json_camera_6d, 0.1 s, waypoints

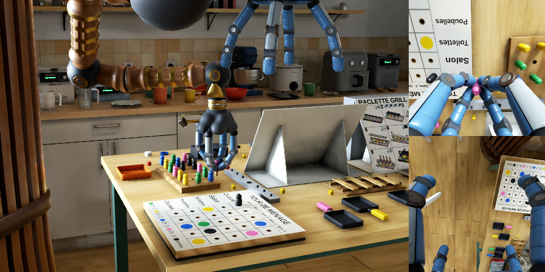R 148 -146 958, -1 97 22, 32 -21 92, 195, tips 0 -110 179, 109 0 179, 0 109 179, -109 0 179. L 37 90 1534, 0 97 23, -91 -10 41, 12, tips 0 15 177, 16 0 178, -1 -17 177, -16 1 178. Camera 551, 0 -97 -23
{"right": {"position": [0.148, -0.146, 0.958], "rotation": [-0.948, -0.076, 0.310, 0.319, -0.211, 0.924], "gripper": 0.195, "thumb": [0.000, -0.110, 0.179], "index": [0.109, 0.000, 0.179], "middle": [0.000, 0.109, 0.179], "ring": [-0.109, 0.000, 0.179]}, "left": {"position": [0.037, 0.090, 1.534], "rotation": [-0.422, 0.204, -0.883, -0.906, -0.100, 0.410], "gripper": 0.012, "thumb": [0.000, 0.015, 0.177], "index": [0.016, 0.000, 0.178], "middle": [-0.001, -0.017, 0.177], "ring": [-0.016, 0.001, 0.178]}}

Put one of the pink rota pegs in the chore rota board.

{"right": {"position": [0.148, -0.146, 0.957], "rotation": [-0.948, -0.077, 0.310, 0.319, -0.211, 0.924], "gripper": 0.195, "thumb": [0.000, -0.110, 0.179], "index": [0.109, 0.000, 0.179], "middle": [0.000, 0.109, 0.179], "ring": [-0.109, 0.000, 0.179]}, "left": {"position": [0.077, 0.106, 1.467], "rotation": [-0.423, 0.200, -0.884, -0.906, -0.101, 0.411], "gripper": 0.000, "thumb": [0.000, -0.007, 0.162], "index": [-0.018, 0.001, 0.154], "middle": [0.000, 0.017, 0.153], "ring": [0.018, -0.001, 0.154]}}
